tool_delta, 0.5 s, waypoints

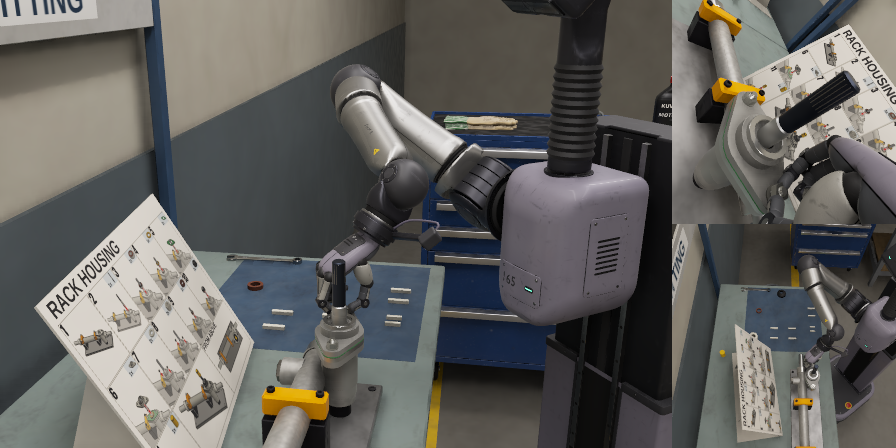R 7 435 906, 0 100 0, -92 0 -39, 2, tips 15 27 90, 16 47 91, 6 37 62, -8 34 55. Base. Camera 572, 0 31 95, 100 1 0

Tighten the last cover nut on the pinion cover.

R500499501500499529498t500507498i501494498m500500498r500500498 B500500500
